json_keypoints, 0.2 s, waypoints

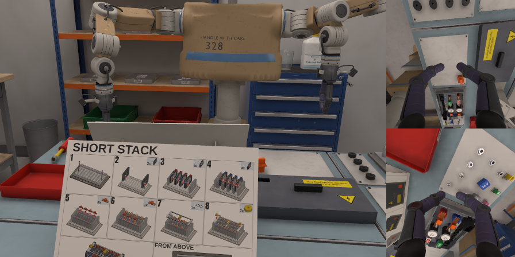R 432 -403 122, 0 0 -100, -90 -43 0, 20, tips 0 -19 146, 0 18 147. L 347 334 225, 0 0 -100, 100 0 0, 24, tips 0 20 146, 0 -20 146. Base. Camera 1550 41 537, -94 -12 -32, -13 99 1
{"right": {"points": [432.3, -402.9, 242.2, 450.3, -394.4, 122.2, 414.0, -411.9, 122.3], "thumb": [0.0, -18.7, 145.9], "index": [0.0, 18.2, 146.6]}, "left": {"points": [347.2, 334.9, 345.2, 369.3, 334.4, 225.2, 325.1, 334.5, 225.2], "thumb": [0.0, 20.3, 145.7], "index": [0.0, -20.4, 146.2]}, "base": [0.0, 0.0, 0.000]}

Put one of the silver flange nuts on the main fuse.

{"right": {"points": [432.4, -404.7, 241.4, 450.6, -395.9, 121.4, 413.9, -413.6, 121.4], "thumb": [0.0, -19.2, 146.0], "index": [0.0, 18.5, 146.7]}, "left": {"points": [347.6, 332.9, 345.6, 369.6, 332.7, 225.6, 325.3, 332.9, 225.6], "thumb": [0.0, 20.4, 145.6], "index": [0.0, -20.5, 146.1]}, "base": [-1.2, 17.3, -0.002]}
